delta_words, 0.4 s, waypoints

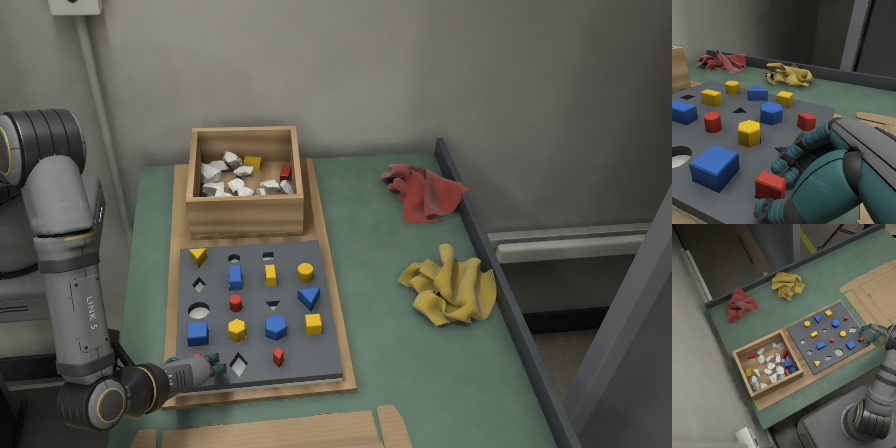R -173 844 598, -7 75 66, 99 -5 16, 25, tips 13 21 105, 18 58 105, 3 58 105. Base. Camera 897, 3 67 74, 100 -5 0

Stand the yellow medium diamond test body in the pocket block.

R right 4 up 29 away 15 ccw 6 tipright 2 open 1t500500500i500500500m500499500
